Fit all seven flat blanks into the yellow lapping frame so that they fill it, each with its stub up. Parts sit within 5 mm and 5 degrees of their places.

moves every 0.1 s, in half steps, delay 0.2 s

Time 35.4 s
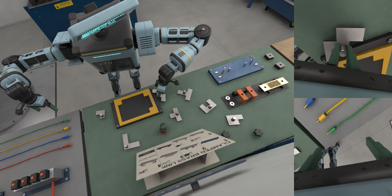C559 R328691348500600500400500506110e282650408 L501719382477597492473486405017e569650439

L476442492502490494500
L454454487505480486500e486460421
L433470479508474483500
L422488477509472485500
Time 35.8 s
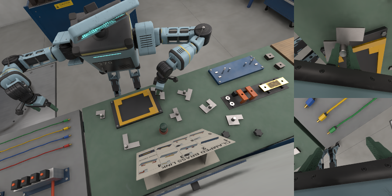C559 R328691349500600500400500506110e282650408 L498710382480598493478488403017e568647437

L416500475509470485500
L419506478508470486500
L434514484510474487500e424482398
L455520490507480491500
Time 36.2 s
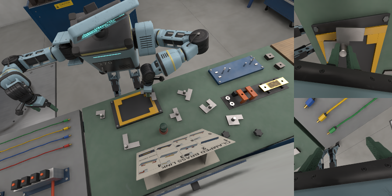C559 R328691348500600500400500506110e282650408 L481709377494600497498497400017e557636409

L478514496504488495500
L494502498
hold
hold
